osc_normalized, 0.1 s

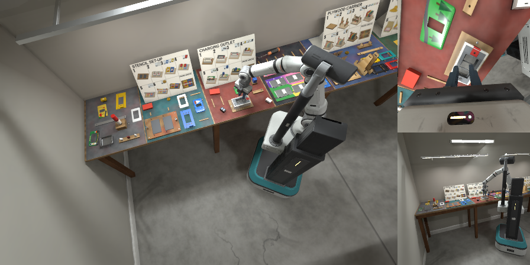R 124 463 77, 0 0 -100, -35 -94 0, 25. Base. Camera -715 314 1226, 36 25 -90, 40 -91 -9

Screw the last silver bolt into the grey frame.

[0.037, -0.027, 0.004, -0.002, -0.006, 0.281, 0.55, 0.000, 0.000, 0.000]
